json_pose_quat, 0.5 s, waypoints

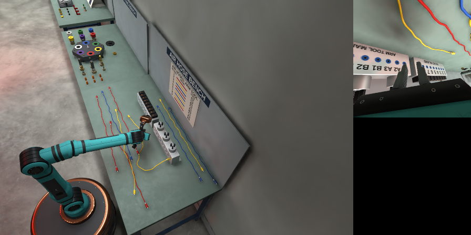R 689 -14 110, 55 38 -75, -58 81 -1, 24. Base. Camera 204 -811 1450, 45 45 -77, 78 -62 9
{"arm": {"position": [0.689, -0.014, 0.110], "rotation": [0.341, -0.286, 0.889, 0.105], "gripper": 0.024}, "base": [0.000, 0.000, 0.000]}

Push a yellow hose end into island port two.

{"arm": {"position": [0.704, 0.157, 0.095], "rotation": [0.286, -0.564, 0.744, 0.217], "gripper": 0.026}}
